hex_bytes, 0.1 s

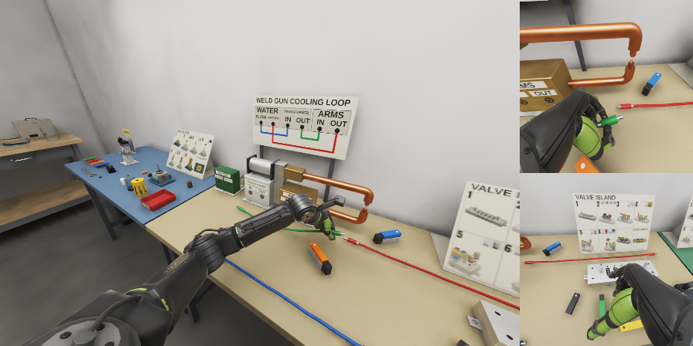R 505 321 65, -37 86 35, 85 16 51, 72, tips 15 -12 123, 15 106 124, 6 44 75, -10 40 66, -21 39 60. L 262 466 461, 50 84 -22, -33 -5 -94, 2, tips 18 -34 106, 19 -57 108, 6 -45 63, -10 -42 57, -22 -42 51. Base. Head 34 25. Camera 533, 0 43 90, 100 0 0

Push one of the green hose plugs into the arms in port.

80080080080080080041480080080080080080080080080080080080080080080076C7D774885883173DFFB800800800800800800800800800800800800800800800800800800800800
